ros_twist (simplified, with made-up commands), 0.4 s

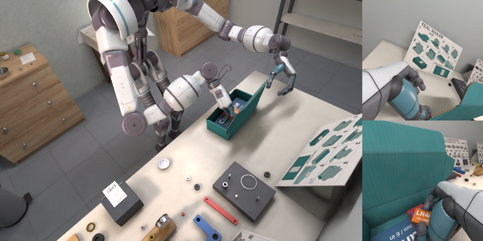R 609 -17 41, 37 27 -89, 66 -75 4, 19, tips 25 31 133, 26 84 136, 9 56 79. L 731 159 136, -9 -87 -49, -99 1 17, 42, tips 21 -27 153, 30 -89 154, 6 -89 154. Base. Camera 946 -709 907, -47 44 -77, 76 64 -10

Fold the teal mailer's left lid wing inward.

right_twist: {linear: {x: 0.000, y: 0.000, z: 0.000}, angular: {x: 0.00, y: 0.00, z: 0.00}}
right_gripper: {position: 0.004}
right_thumb: {thumb_x: 0.000, thumb_y: 0.000, thumb_z: 0.000}
right_index: {index_x: 0.000, index_y: 0.000, index_z: 0.000}
right_middle: {middle_x: 0.000, middle_y: 0.000, middle_z: 0.000}
left_twist: {linear: {x: -0.084, y: -0.005, z: 0.013}, angular: {x: -0.02, y: -0.10, z: 0.01}}
left_gripper: {position: 0.042}
left_thumb: {thumb_x: 0.000, thumb_y: 0.000, thumb_z: 0.000}
left_index: {index_x: 0.000, index_y: 0.000, index_z: 0.000}
left_middle: {middle_x: 0.000, middle_y: 0.000, middle_z: 0.000}
cmd_vel: {linear: {x: 0.000, y: 0.000}, angular: {z: 0.000}}
